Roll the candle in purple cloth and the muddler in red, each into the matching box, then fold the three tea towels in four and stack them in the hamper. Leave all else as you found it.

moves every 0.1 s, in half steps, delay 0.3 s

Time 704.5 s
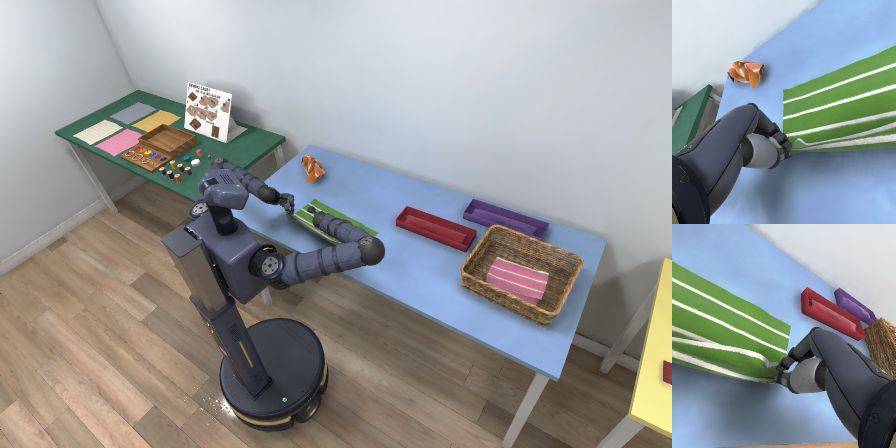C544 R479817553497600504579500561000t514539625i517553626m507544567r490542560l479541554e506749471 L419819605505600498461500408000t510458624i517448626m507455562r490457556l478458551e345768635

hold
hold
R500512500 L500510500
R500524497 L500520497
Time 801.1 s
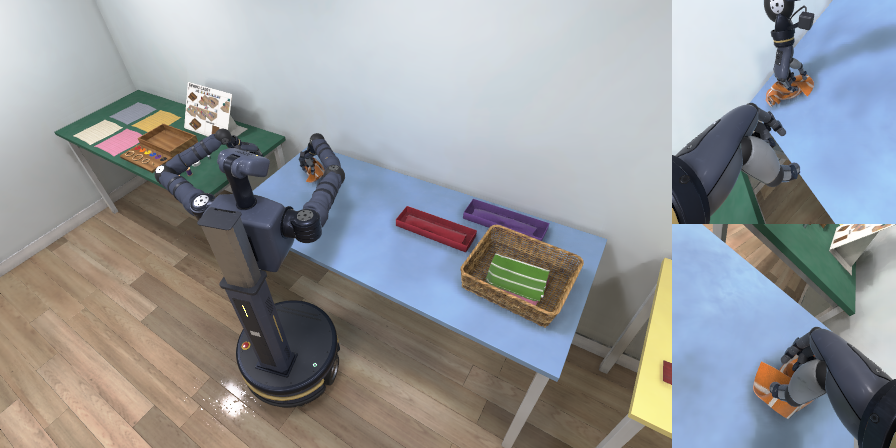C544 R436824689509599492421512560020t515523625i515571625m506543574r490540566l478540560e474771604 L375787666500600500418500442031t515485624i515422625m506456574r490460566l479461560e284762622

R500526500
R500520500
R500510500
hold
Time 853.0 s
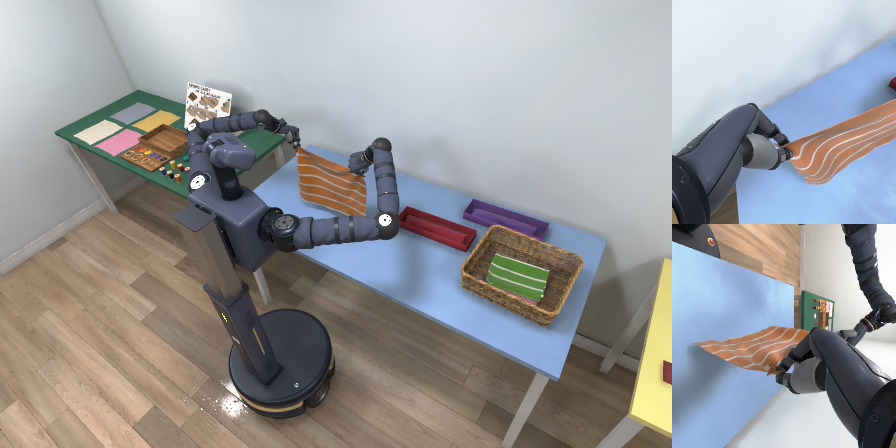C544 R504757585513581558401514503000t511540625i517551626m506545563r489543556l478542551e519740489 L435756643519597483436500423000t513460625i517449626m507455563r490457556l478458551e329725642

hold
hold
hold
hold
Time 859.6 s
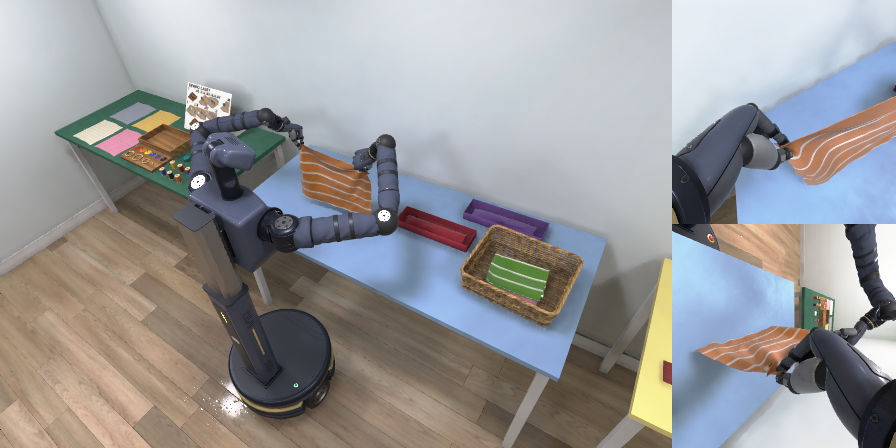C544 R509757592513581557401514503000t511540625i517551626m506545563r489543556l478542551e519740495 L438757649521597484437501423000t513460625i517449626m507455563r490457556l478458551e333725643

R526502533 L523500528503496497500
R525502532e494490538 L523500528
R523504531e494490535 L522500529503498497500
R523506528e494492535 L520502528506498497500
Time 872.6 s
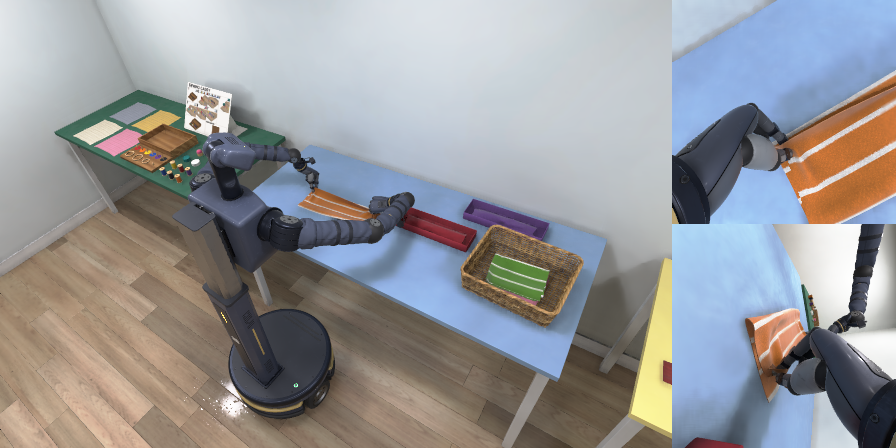C544 R516831606486581557402482501000t512539624i517553625m506544566r490542558l478540552e508774518 L443831660501591458442466426000t513461624i516447626m507455565r490458558l478460552e353752646

Rt500499500r500500502 Lt500501500
Rm500500502l500500502 Lm500499502r500500502
Rm500500502 Ll501500501
Lr500501501
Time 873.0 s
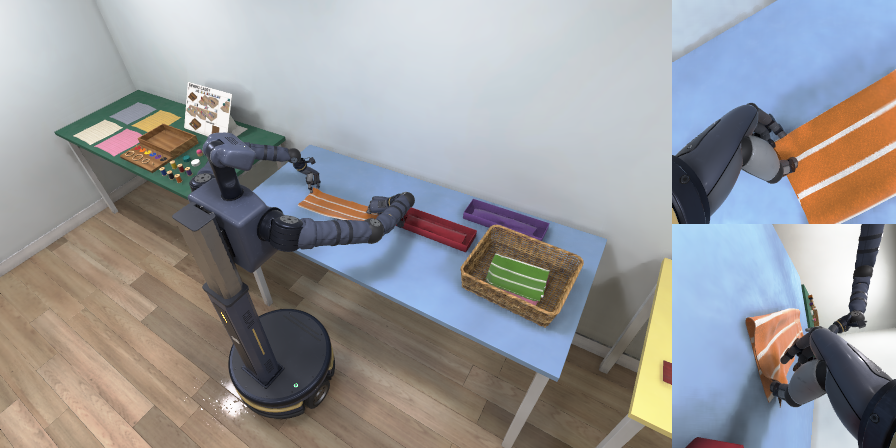C544 R516831606486581557402482501019t515524624i515570625m506544571r490540565l479539558e508774518 L443831660501591458442466426018t515476624i515430625m507458573r490459563l478461558e353752646

Rm500500501
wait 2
R506492503 L500492506
R514484505 L500484514
R519478507 L500476520
R517474505500502497500 L499472518501500501500
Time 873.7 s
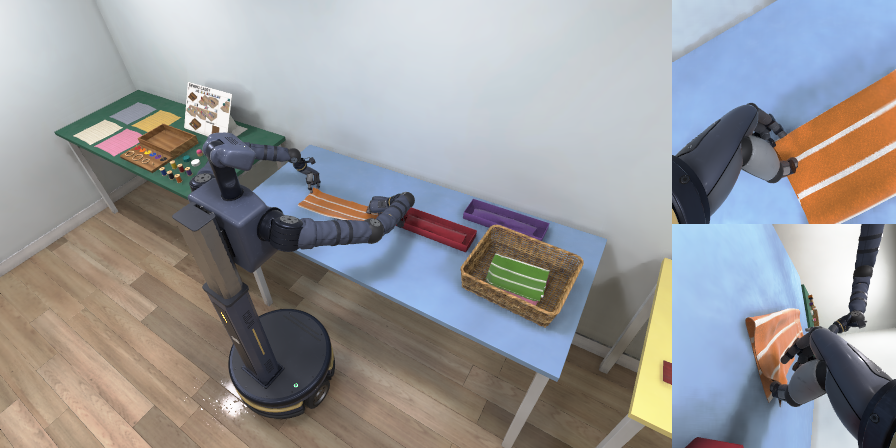C544 R516831606486581557402482501019t515523624i515570625m507544574r490540566l478539560e508774518 L443831660501591458442466426018t515477624i515430625m507457574r490460566l479461559e353752646

R510470504496506496500 L500468514504502501500
R504464501491510497500 L502464507507508498500
R500462500489516497500e521472470 L501462501511514497500
R497462497486520495500 L501462501513516498500
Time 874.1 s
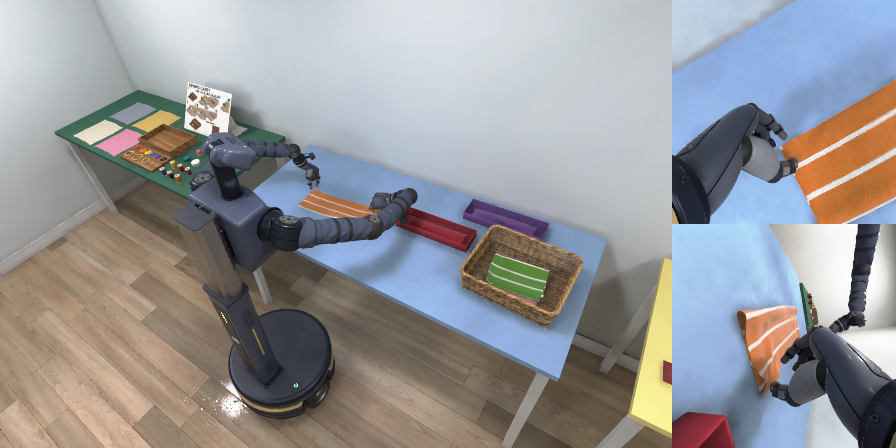C544 R520826607487581557401483502019t515523624i515570625m507544574r490540566l478539560e508772521 L443826664500591458443466425018t515477624i515430625m507457574r490460566l479461559e353751646

R493462496486520495500 L503464500513516498500
R493464493487518496500 L503466500513514498500
R494470492487514496500 L501470499511514497500
R493476493490512496500 L501476499508512497500e493482502
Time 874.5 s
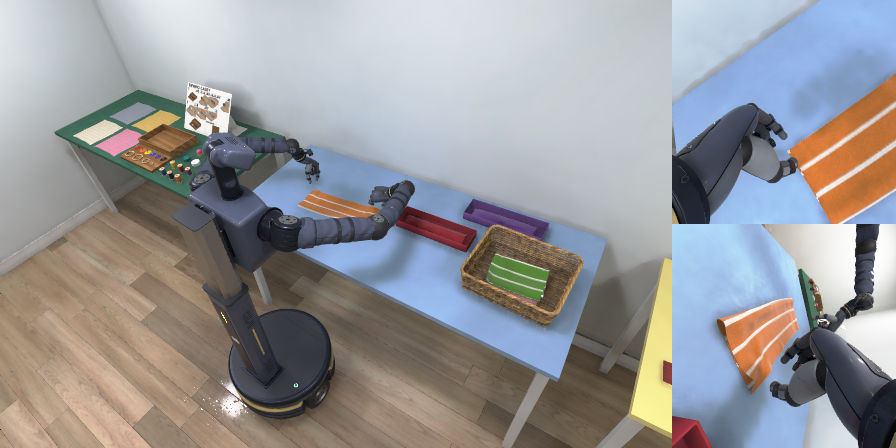C544 R520818607496586550402487515019t515523624i515570625m507544574r490540566l478539560e512767515 L443818665498594466435473429018t515477624i515430625m507457574r490460566l479461559e352747647

R494484497496508499500 L500486500
hold
hold
R500500500
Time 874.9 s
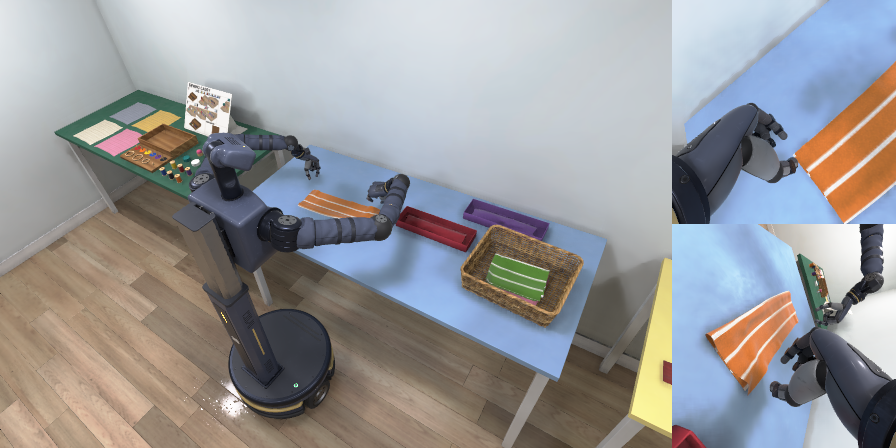C544 R519813605504590543404492526019t515523624i515570625m507544574r490540566l478539560e515762509 L444812665497596474428480434018t515477624i515430625m507457574r490460566l479461559e350744647

R499500499t500495500i500504500 Lt500505500i500495500
R497498494497500500500t500490500i500510500 L500498500501504501500t500510500i500490500
R496498490497502500500 L501498499503510500500
R493498487497502500500 L501498499503514497500
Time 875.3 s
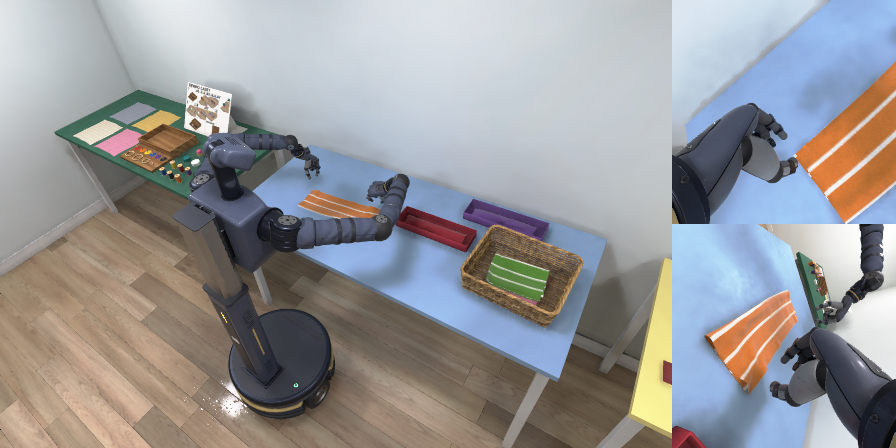C544 R519812605504590543404491527019t515523624i515571625m507544574r490540566l478539560e515762509 L444812665497596473428479434019t515477624i515429625m507457574r490460566l479461559e350743647

R490498485496502501500 L501498499503516497500
R487496485493504502500 L503496497503518497500
R486496486493506502500 L506498494504522499500
R483498486493506502500 L506498494504524499500
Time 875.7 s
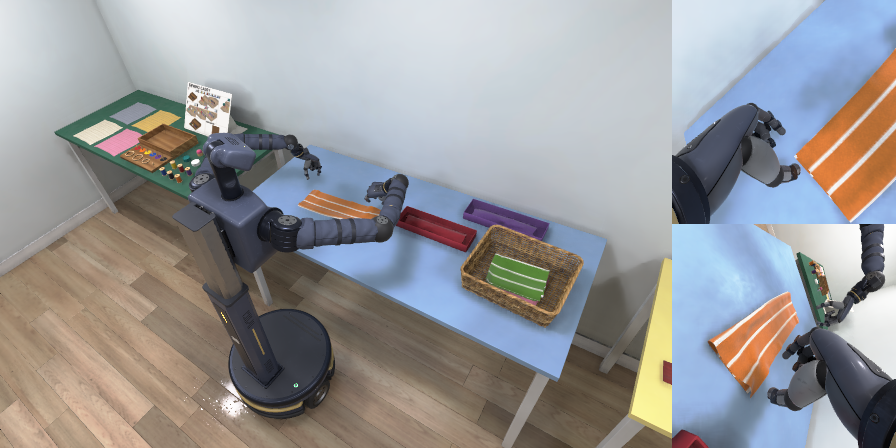C544 R518812603504591541404492528033t515514624i515580625m507544574r490540566l478539560e515761507 L444812665496597475423481439033t515486624i515420625m507457574r490460566l479461559e350744647

R480498486493504502500 L510498493503526497500
R474496486493504502500e504486484 L511498491504528496500
R473496488493506502500 L514498488506530497500
R470498491492506503500 L515498487506530497500
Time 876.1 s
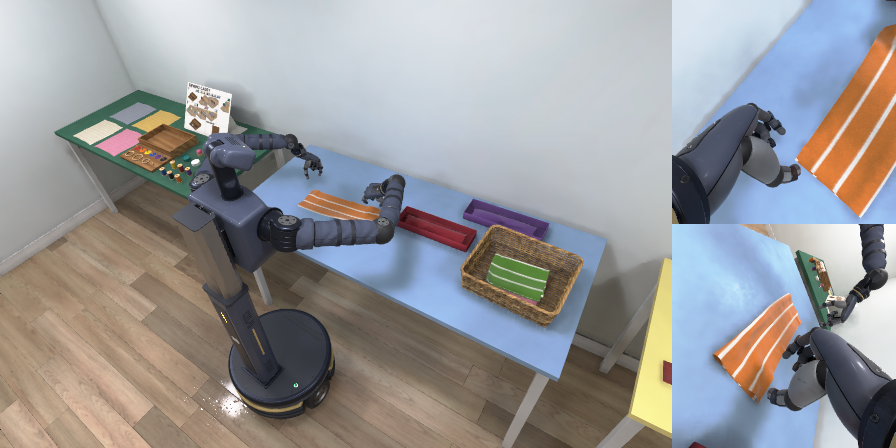C544 R514812600505593536406492532033t515514624i515580625m507544574r490540566l478539560e516760503 L445811664493598479414484452033t515486624i515420625m507457574r490460566l479461559e350745647

R467500494490506502500 L520498485506532497500
R466498498490508502500 L521500484507532496500
R463498501490508502500 L522500483506532494500
R462498502490506502500 L524500481504534496500
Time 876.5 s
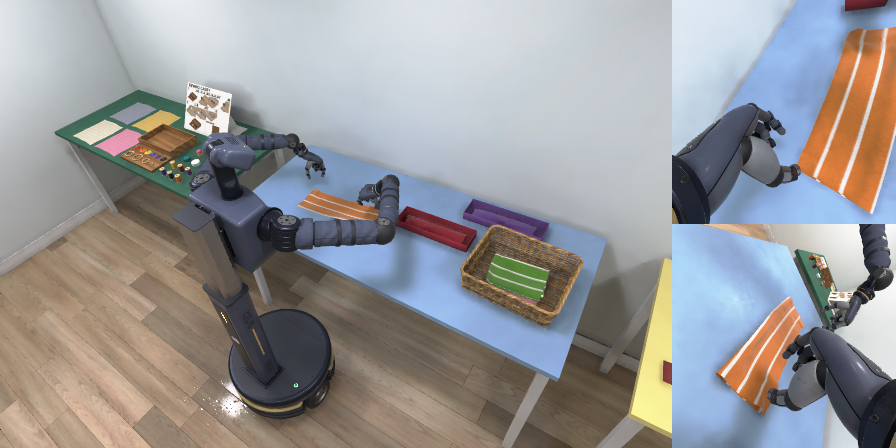C544 R508811597505595530407493537033t515514624i515580625m507544574r490540566l478539560e517758501 L448811662491598484405487472033t515486624i515420625m507457574r490460566l479461559e352746647

R461498506490506502500 L525498480506534497500e530506498
R462500511492506503500 L526500478506534497500e528504497
R462500513492506503500 L529500478507534496500e531504497
R461500515490508502500 L531500477504532496500e535510495
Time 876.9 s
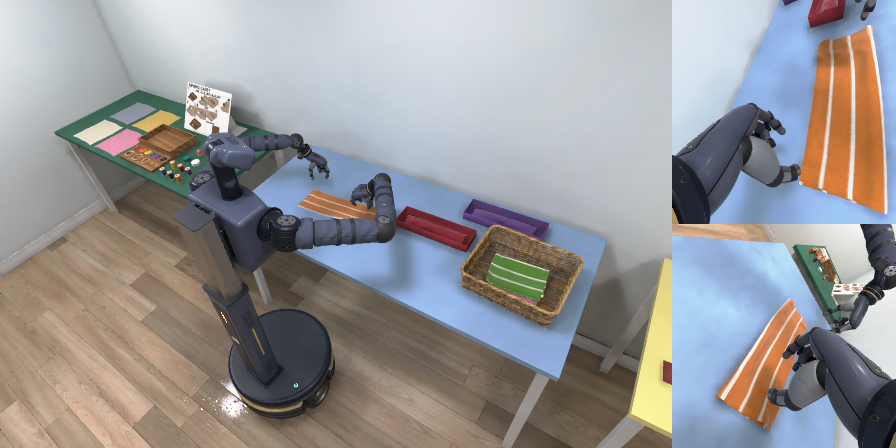C544 R500811597505597523409495542033t515514624i515580625m507544574r490540566l478539560e517757501 L453811658491599491400491496033t515486624i515420625m507457574r490460566l479461559e356749646

R458502518492508500500 L533500474503528494500
R457504522493506502500 L536506468501526496500
R452506524494506503500e494494535 L542508465501526496500
R452508526494506500500 L547510462501524496500
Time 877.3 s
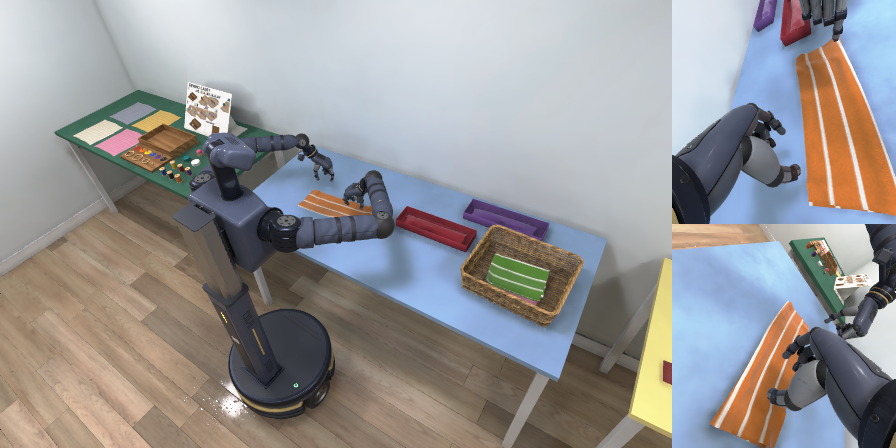C544 R492811600505599515412497547033t515514624i515580625m507544574r490540566l478539560e517756506 L460811654493600497402494520033t515486624i515420625m507457574r490460566l479461559e363750645

R450510526494506500500 L549510461501522496500
R450510526496506501500 L546510461501520496500
R454510528496504501500 L545510462501520496500
R458510526494504500500 L540508467503518497500
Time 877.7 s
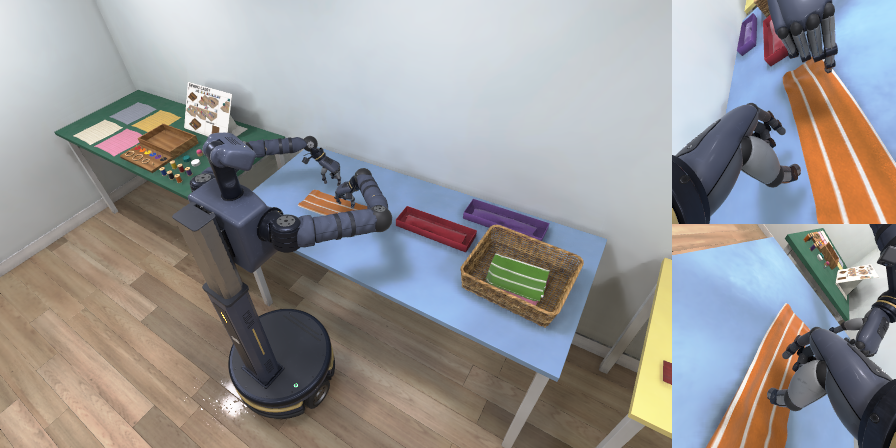C544 R482813605505599510414499551033t515514624i515580625m507544574r490540566l478539560e515754513 L469813646495600499408496538033t515486624i515420625m507457574r490460566l479461559e372754643

R464508523497504500500 L536508468503514497500e541500484
R469506520497504500500 L531506474500512497500
R475504515 L522504480500510497500
R486502509 L513504490
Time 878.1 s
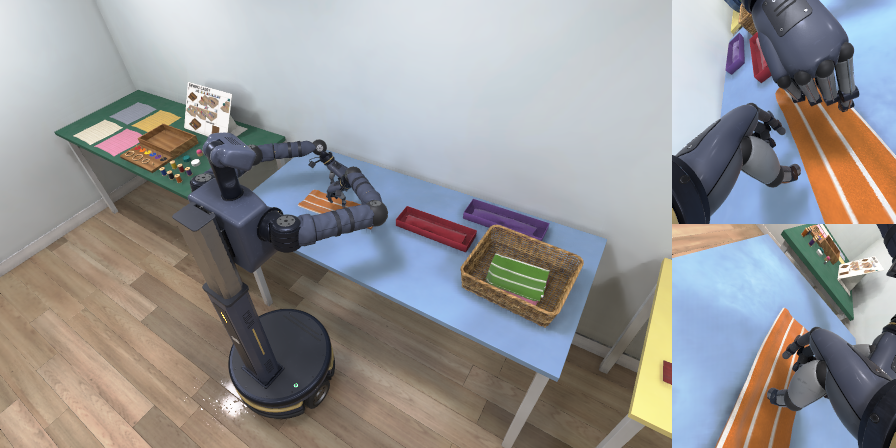C544 R472815611504600506416500554033t515514624i515580625m507544574r490540566l478539560e512755521 L478815638498600501414498551033t515486624i515420625m507457574r490460566l479461559e382757639

hold
L501500499
hold
hold
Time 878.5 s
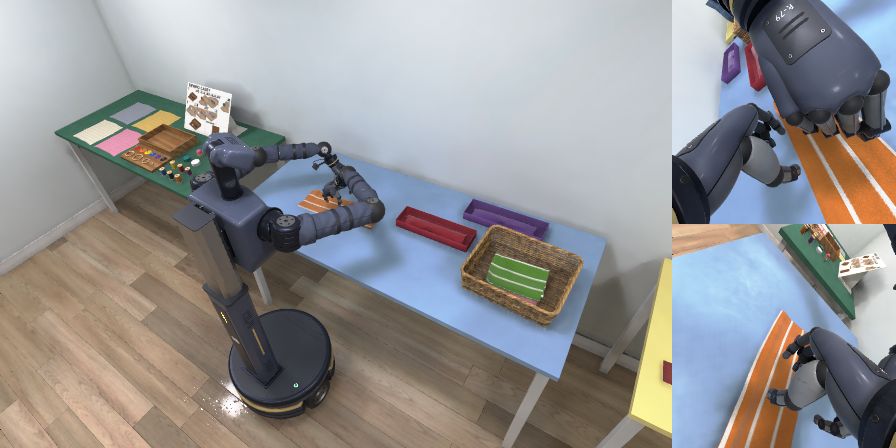C544 R468816614504600505417501555033t515514624i515580625m507544574r490540566l478539560e510756526 L482816635499600501417499556033t515486624i515420625m507457574r490460566l479461559e388758636

hold
R500508500 L497508500
R499518499 L497518500
R497528500e497506503 L497528500
R497534500 L499534499
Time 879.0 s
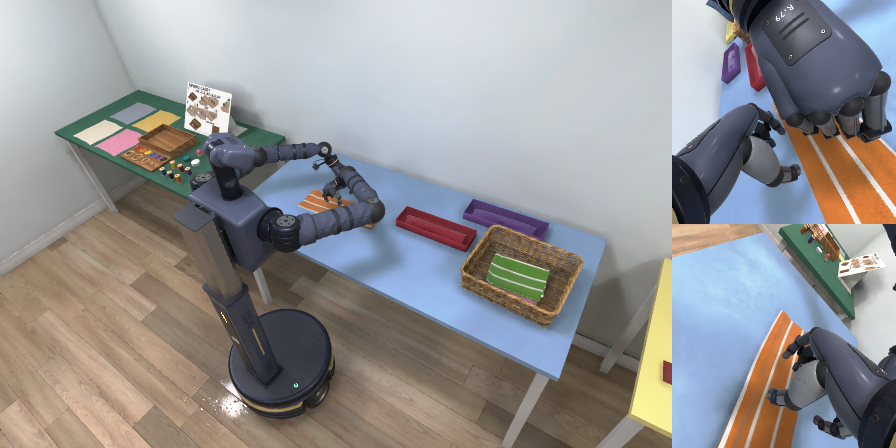C544 R468816614504600505417501555033t515514624i515580625m507544574r490540566l478539560e510756526 L483816635499600501417499555033t515486624i515420625m507457574r490460566l479461559e388758636

R497540500500502500500 L497540500
R497544497 L497542500
R499540499 L497540500
R497538500 L496538499
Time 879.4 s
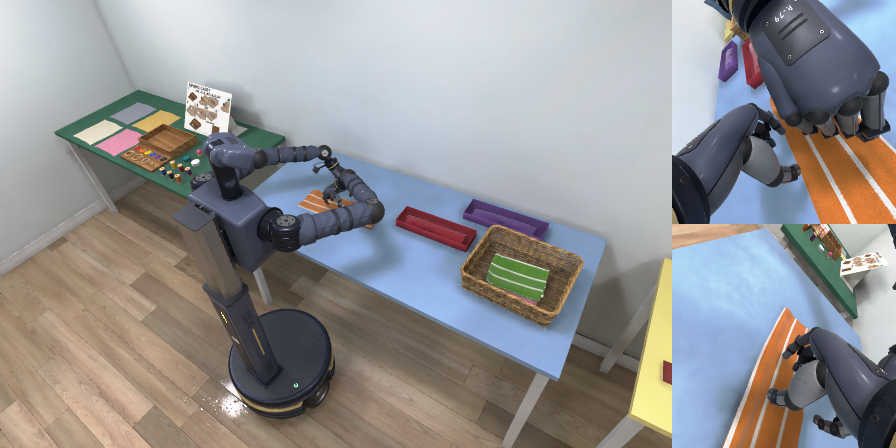C544 R468821614504600505417501555033t515514624i515580625m507544574r490540566l478539560e510757527 L482821635499600501417499555033t515486624i515420625m507457574r490460566l479461559e388761635

R497530500 L497530500
R499522499 L499522499
R499510499 L499510499
hold
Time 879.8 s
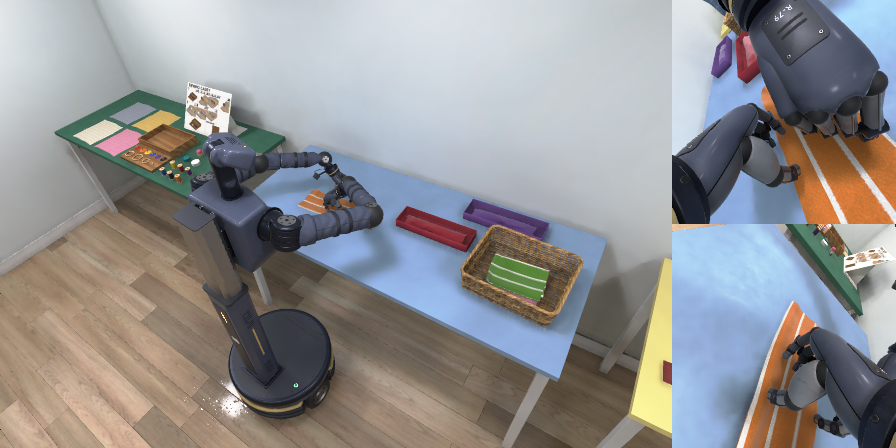C544 R467830614504600505417501556033t515514624i515580625m507544574r490540566l478539560e508762527 L481830635499600501417499556033t515486624i515420625m507457574r490460566l479461559e388766634

hold
hold
R500500500 L500500500500502500500
R500502500 L500504500
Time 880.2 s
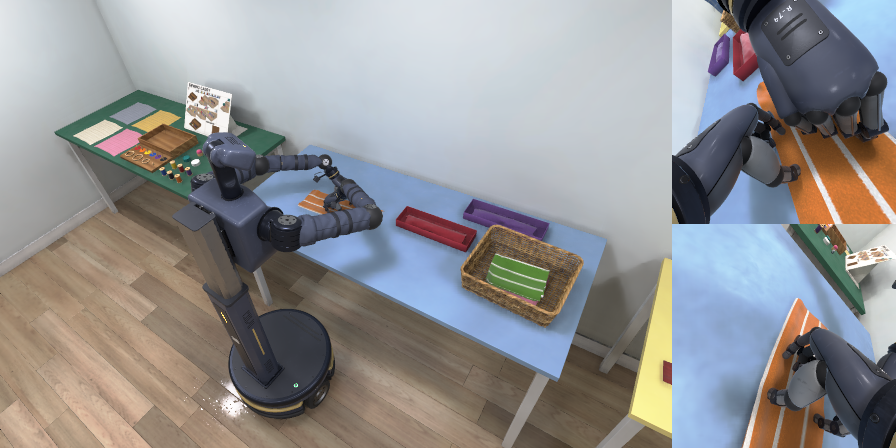C544 R467833614504600505417501556033t515514624i515580625m507544574r490540566l478539560e508764527 L481833634499600501417499555033t515486624i515420625m507457574r490460566l479461559e388767633

R500504500 L500508500
R500504500 L500510500
R500504500 L500510500
R501506501 L500512500
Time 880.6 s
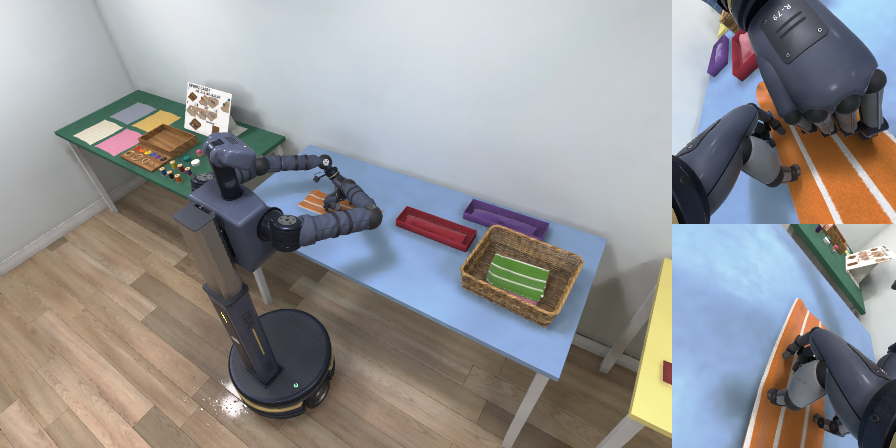C544 R467834614504600505417501556033t515514624i515580625m507544574r490540566l478539560e508764527 L481834634499600501417499556033t515486624i515420625m507457574r490460566l479461559e389768633

R501508501 L500512500501500501500
R501508501 Li500499501
hold
hold
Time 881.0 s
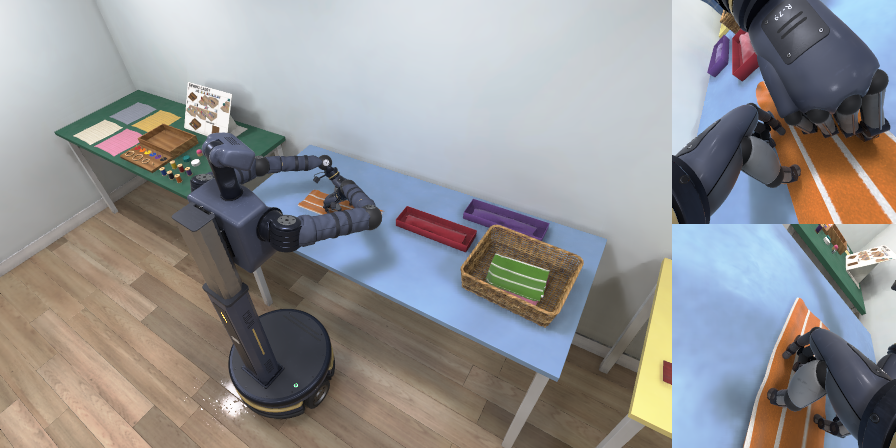C544 R467834614505600505417501556034t515513624i515580625m507544574r490540566l478539560e508765527 L481834634500600501417500556034t515487624i515420625m507457574r490460566l479461559e389768632

R503510500t500507500i500495500 L499512501t500494500i500505500
hold
Li500505500
Ri500495500 Lt500496500i500505500
Rt500505500 Lt501496500i501505500
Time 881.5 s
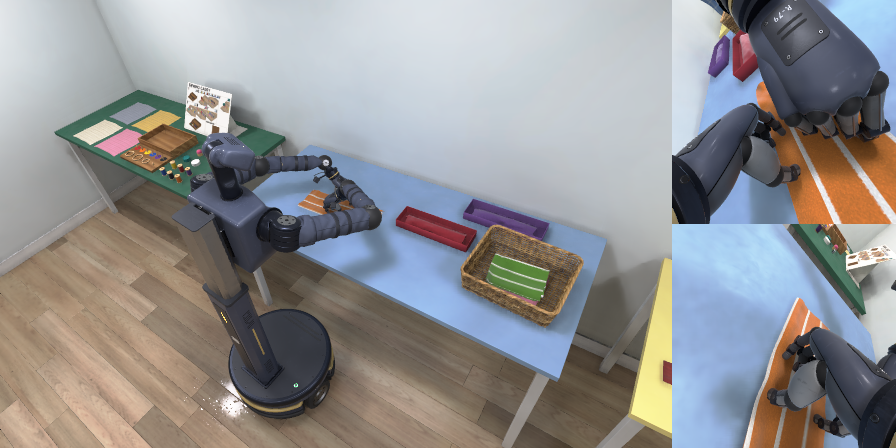C544 R467834614505600505417501556032t515514624i515578625m507544574r490540566l478539560e508765527 L481834634500600501417500556031t515485624i515422625m507457574r490460566l479461559e389768632

Ri500495500 L497514503t501496500i501506500
Rt501505500i501495500 Lt501496500
R501508501t501505500i500495500 Lt500496500i500506500
Rt501505500i500495500 Lt500496500i500506500
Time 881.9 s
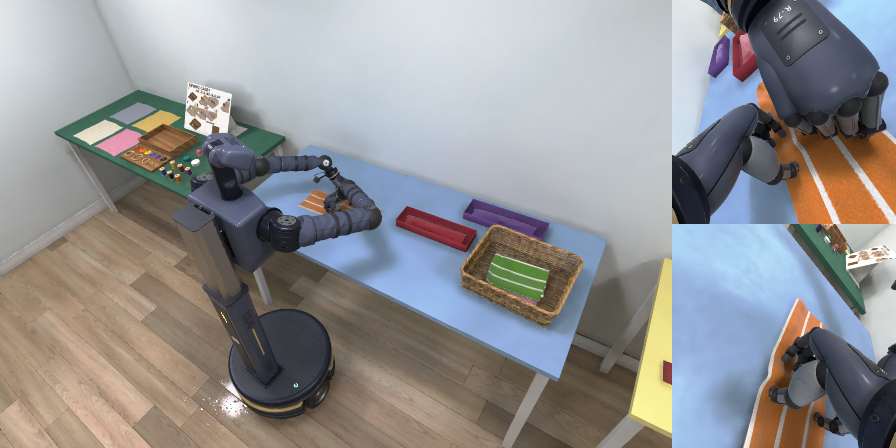C544 R467834614505600505417501556027t514517624i515574625m507544574r490540566l478539560e508765527 L481834634500600501417500556026t515482624i515425625m507457574r490460566l479461559e389768632

Rt501505500i500495500 Lt500496500i500506500
Rt501505500i500495500 Lt500496500i500506500
Rt501506500i501495500 Lt500495500i500507500
Rt501506500i501495500 Li501507500
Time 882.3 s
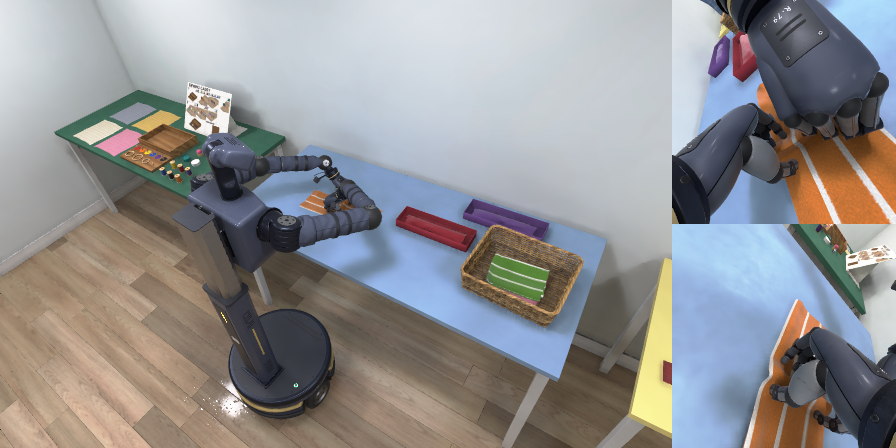C544 R467834614505600505417501556021t514520625i515569625m507544574r490540566l478539560e508765527 L481834634500600501417500556021t515478624i515429626m507457574r490460566l479461559e389768632

Rt501506500i501494500 L497516503t500495500i501508500
Rt501506500i500494500 Lt500495500i501508500
Rt501506500i500494500 Lt500495500i501508500
Rt501506500i501494500 Lt500495500i500503499
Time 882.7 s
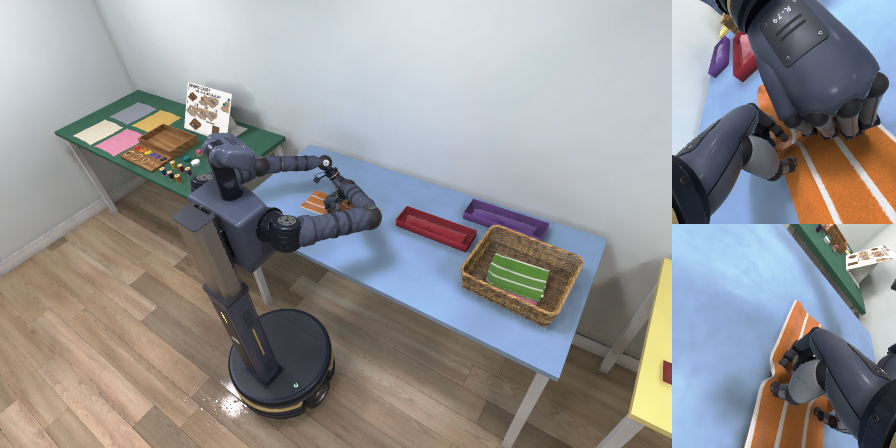C544 R467834614505600505417501556014t514525625i516564626m507544574r490540566l478539560e508765527 L482834634500600501417500556014t515474624i515434626m507457574r490460566l479461559e389768632

Rt501507500i501494500 L496518504t500495500
Rt501507499i501493499 Lt500495500
Rt501507499i501493499 Lt500494500i500501500
Rt501507500i501494499 Lt500493500i500501500
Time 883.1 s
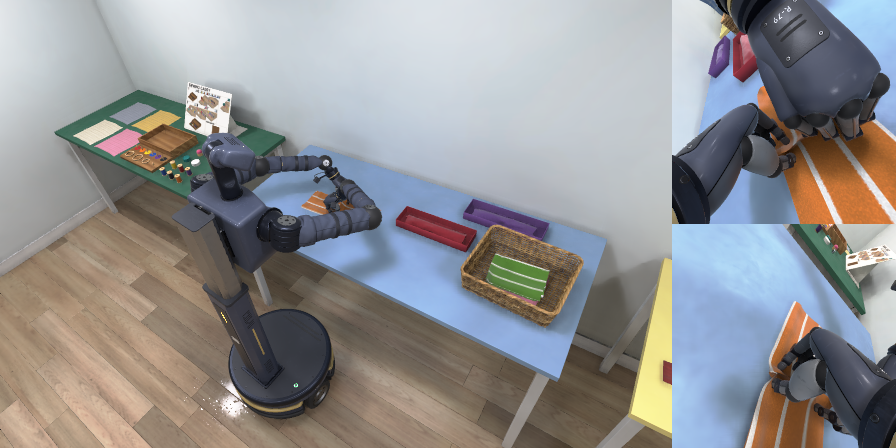C544 R467834614505600505417501556006t514530625i516557626m507544574r490540566l478539560e508765527 L482834634500600501417500556006t515469625i515440626m507457574r490460566l479461559e389768632

Rt501502500i501494499 Lt500496499i500503499
Rt501505499 Lt501491497i501509498m500500498r500500499l500500499
Rt501510497i501490497m500500499r500500498l501500499 Lt501487495i502513496m500500497r500500497l500500497
Rt502515495i502487495m500500497r500500497l501500497 Lt501487496i502512496m500500497
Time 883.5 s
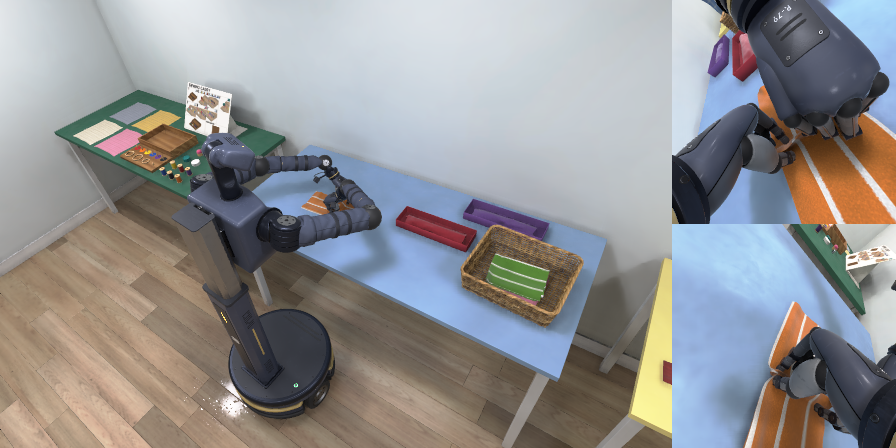C544 R467834614505600506417501556000t514534625i517552626m507544574r490540566l478539560e508765527 L481834634500600501417499556003t514465626i515439626m507456575r490460566l479461559e389768632

R501512499 Lm500500497r500500497l501500497
Rm500500497r500500497l501500497 L496514504t501491497m500500497r500500497
Rm500500497r500500497 Lm500500497l501499498
Rm500500497l501501498 Lm500500497r500500497l500499498
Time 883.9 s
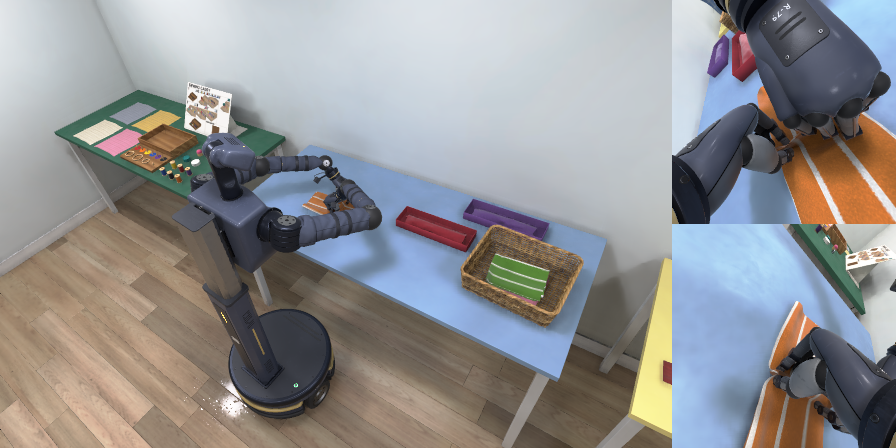C544 R467834614505600506417501556000t514535625i517551626m507544572r490540564l479539558e508765527 L482834634500600501417499556000t515461624i516444624m507456572r490460563l479461557e389768632

Rm500500497r500500497l500500498 Lm500500497l500500498
Rm500500497l500500498 Lm500500497r500499497l500500498
Rm500500497r500501497l500500498 Lm500500497l500499498
Rm500500497l500501498 Lm500500497r500499498
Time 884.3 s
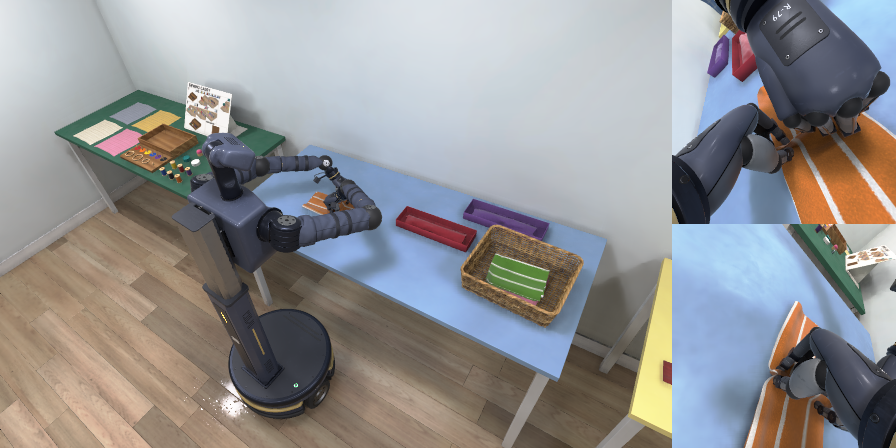C544 R467834614505600506417501556000t514535625i517551625m507544568r490540561l479540555e508765527 L482834634500600501417499556000t515460623i516444625m507456568r490460560l479460554e389768632

R501506499r500501498 L496510504m500499498r500499499l500499499
R501498499m500501498r500501498l500501499 L496502504m500499498r500499499l500499499
R500490500r500501499l500501499 L496492504r500499499
R500478500r500501499 L497480503r500499499
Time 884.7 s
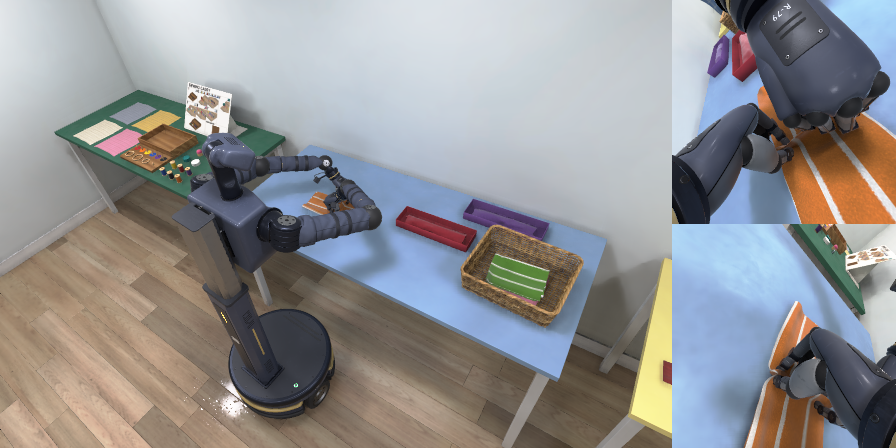C544 R467834614505600506417501556000t514535625i517551625m507544564r490541558l479540552e508765527 L482834634500600501417499556000t515460623i516444625m507456564r490459557l478459552e389768632

R500468500r500502499 L499468501r499499499
R500464500 L500464500
R500464500 L500462500
R500462500 L499462501r500499500
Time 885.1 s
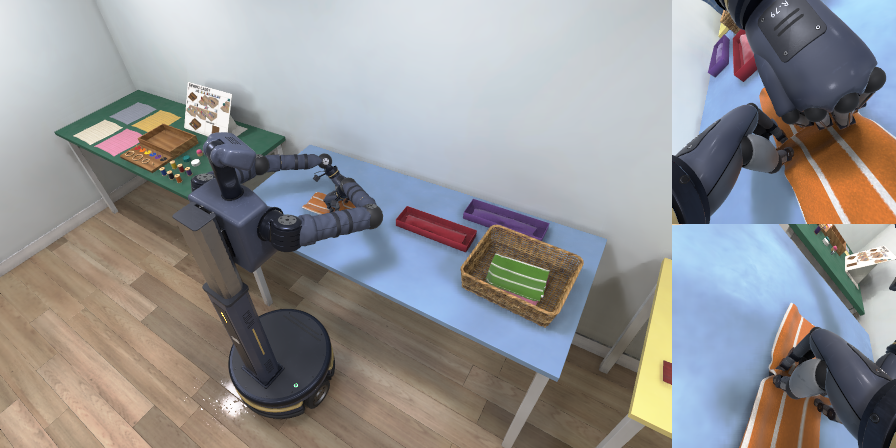C544 R467831614505600505417501556000t514535625i517550625m507545563r490542556l478541551e508764527 L481831635499600501417499556000t515460623i516444624m507455563r490458556l478458551e388767633

R500462500 L499462501499498501500
R500460500 L500460500
R499462499e506474500 L500460500
R500462500499498499500 L499462501e500472508
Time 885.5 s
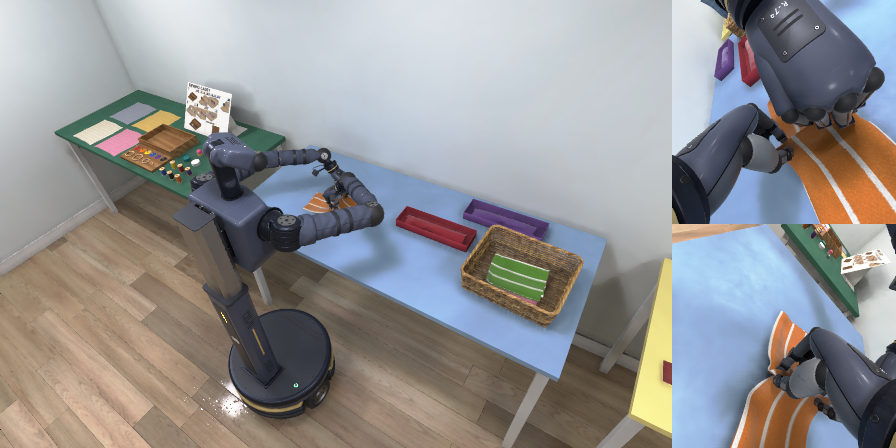C544 R467823614504600505417501556000t514535625i517550625m507545563r490543556l478541551e509760526 L481823635499600501417499556000t515460623i516444624m507455563r490457556l478458551e387763635

R500466500 L499464501e499474507
R500468500 L500468500
R501474499 L500474500
R501476499 L500478500
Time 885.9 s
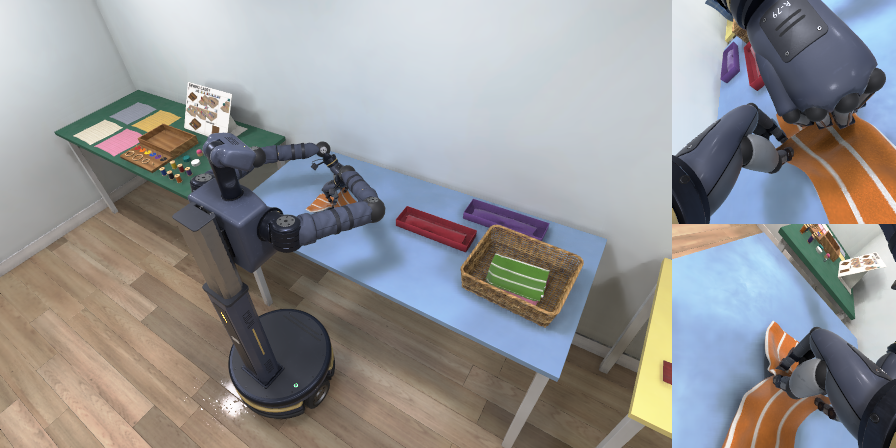C544 R468814614505600505417502555000t514535625i517550625m507545563r490543556l478541551e510755526 L481815635499600501417498555000t515460623i516444624m507455563r490457556l478458551e386759637

R499486499499500501500 L500484500
hold
R500500500
R500500500
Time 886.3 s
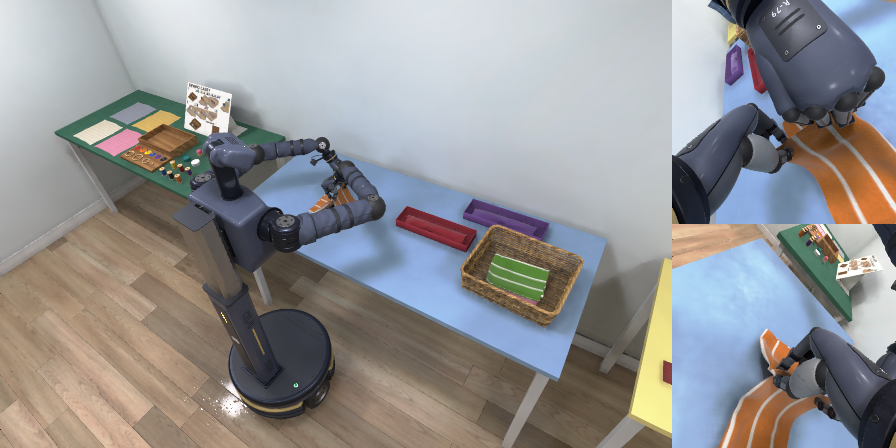C544 R468809614505600505417502555000t514535625i517550625m507545563r490543556l478541551e511752526 L481809635499600501417498555000t515460623i516444624m507455563r490457556l478458551e386755637

hold
hold
hold
R500494500 L500494500
R500488500 L500486500
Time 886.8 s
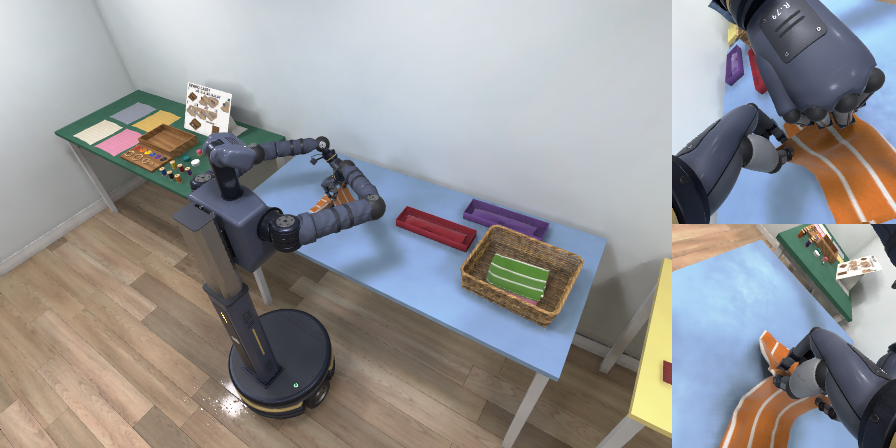C544 R468809614504600504417501555000t514535625i517550625m507545563r490543556l478541551e511752526 L481809635499600501417498555000t515460623i516444624m507455563r490457556l478458551e386755637

R499480499 L500480500
R499476499 L499478499
R500474500 L500474500
R500472500 L500470500
R500468500501500501500 L500468500
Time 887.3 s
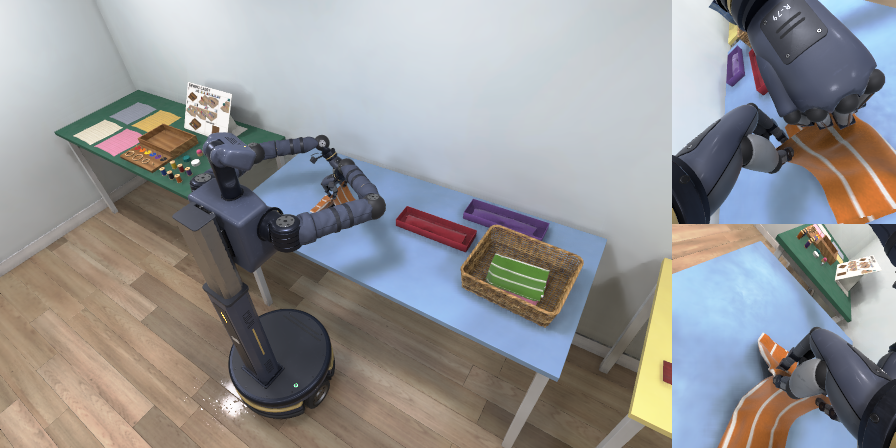C544 R467806614504600504417501555000t514535625i517550625m507545563r490543556l478541551e511751526 L481807635499600501417498555000t516460623i516444624m507455563r490457556l478458551e386754638

R501466499 L500466500
R500464500 L500462500
R500460500 L500460500
R500460500e504474499 L500460500499500499500e501478501
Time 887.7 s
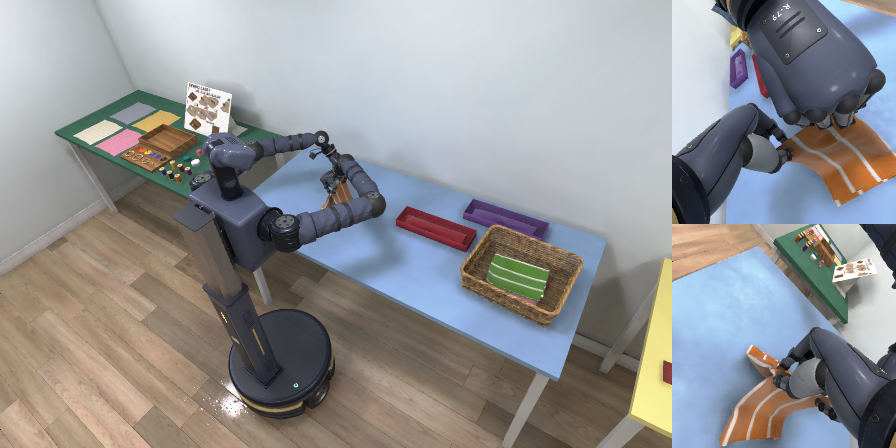C544 R467800614504600505417501555000t514535625i517550625m507545563r490543556l478541551e511748526 L481801635499600501417499555000t515460623i516444624m507455563r490457556l478458551e385751638

R500458500 L501458499e501472501
R500458500 L501456499
R500456500 L503456500
R500456500503500500500 L503456500
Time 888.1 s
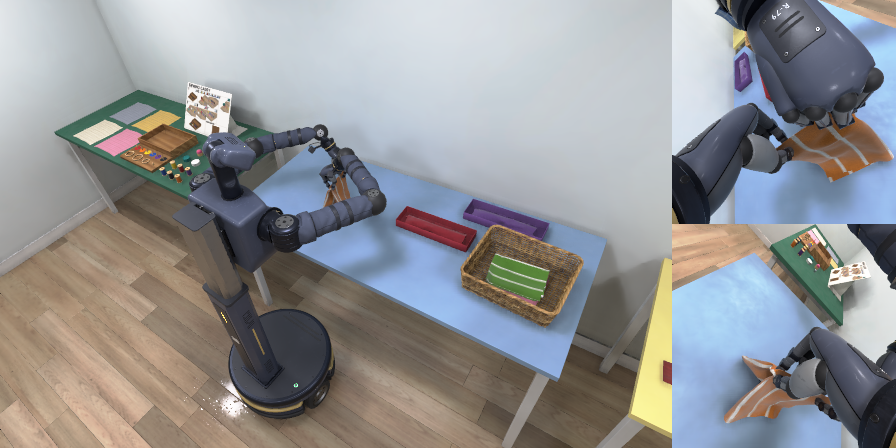C544 R468792614504600505417500555000t514535625i517550625m507545563r490543556l478541551e512744525 L481792635499600500417499555000t515460623i516444624m507455563r490457556l478458551e385747638

R500456500 L501456499
R500456500501500501500 L501456499499498499500
R501456501501498504500e499482501 L503456500497498497500
R506458500501496504500e500484497 L504458501499498496500
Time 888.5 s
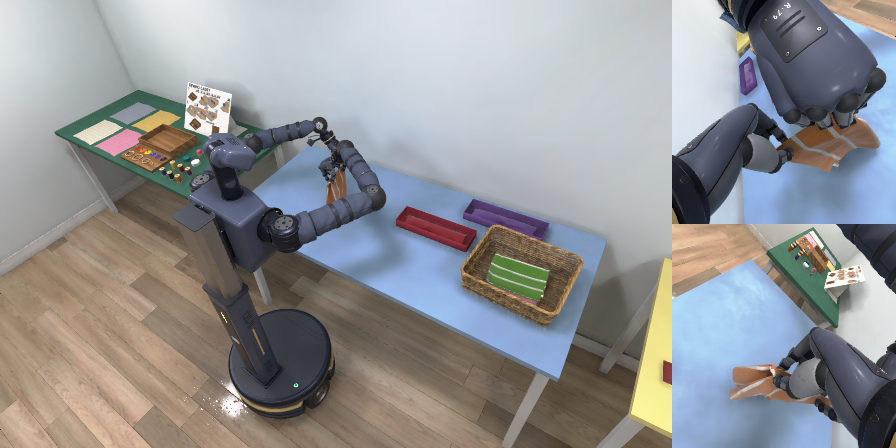C544 R468783614504600506417500555000t514535625i517550625m507545563r490543556l478541551e512740525 L481783635499600500417499555000t515460623i516444624m507455563r490457556l478458551e386742638

R510460501501496504500e499482499 L507460501499496496500
R511460500501496504500e499484499 L509460503497496497500
R511460500e499492501 L509460503497496497500
R511464500503496503500e500492497 L509464503499498496500
